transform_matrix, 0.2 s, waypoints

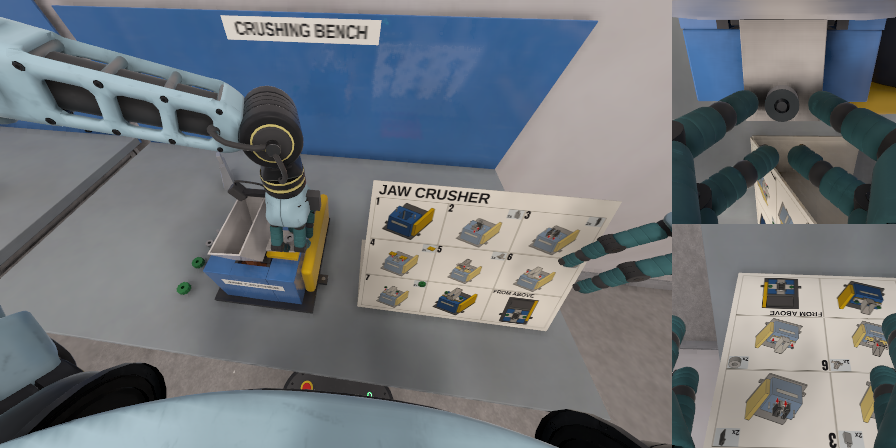R 284 -369 271, 0 0 -100, 0 100 0, 112, tips 19 -66 131, 19 66 131, -19 66 131, -19 -66 131. L 359 99 189, 0 0 -100, 100 -4 0, 29, tips 19 22 131, 19 -23 131, -19 -11 127, -19 10 128. Camera 127 6 545, 60 5 -80, 9 -100 0
right matrix: -1.000 -0.001 -0.002 0.284 -0.001 1.000 0.000 -0.369 0.002 0.000 -1.000 0.271; gripper: 0.112; thumb: 0.019 -0.066 0.131; index: 0.019 0.066 0.131; middle: -0.019 0.066 0.131; ring: -0.019 -0.066 0.131
left matrix: 0.044 0.999 0.000 0.359 0.999 -0.044 -0.003 0.099 -0.003 0.000 -1.000 0.189; gripper: 0.029; thumb: 0.019 0.022 0.131; index: 0.019 -0.023 0.131; middle: -0.019 -0.011 0.127; ring: -0.019 0.010 0.128

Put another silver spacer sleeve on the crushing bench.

right matrix: -1.000 0.000 -0.002 0.284 0.000 1.000 0.000 -0.369 0.002 0.000 -1.000 0.271
left matrix: 0.044 0.999 -0.001 0.359 0.999 -0.044 -0.003 0.098 -0.003 -0.001 -1.000 0.196; gripper: 0.008; thumb: 0.018 0.015 0.128; index: 0.019 -0.010 0.127; ring: -0.019 0.010 0.127
